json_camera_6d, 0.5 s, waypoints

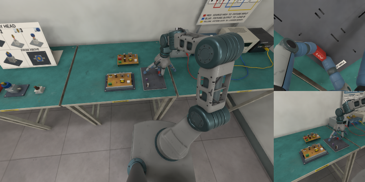R 171 -144 794, 0 51 86, -9 -86 50, 22, tips 0 -20 158, 111 0 148, 0 20 158, -114 0 147. Camera 646, 0 -51 -86
{"arm": {"position": [0.171, -0.144, 0.794], "rotation": [-0.996, 0.078, -0.045, -0.090, -0.859, 0.504], "gripper": 0.022, "thumb": [0.000, -0.020, 0.158], "index": [0.111, 0.000, 0.148], "middle": [0.000, 0.020, 0.158], "ring": [-0.114, 0.000, 0.147]}}

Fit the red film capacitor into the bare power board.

{"arm": {"position": [0.171, -0.146, 0.791], "rotation": [-0.996, 0.078, -0.045, -0.090, -0.859, 0.504], "gripper": 0.007, "thumb": [0.000, -0.016, 0.156], "index": [0.107, 0.000, 0.151], "middle": [0.000, 0.013, 0.154], "ring": [-0.114, 0.000, 0.147]}}
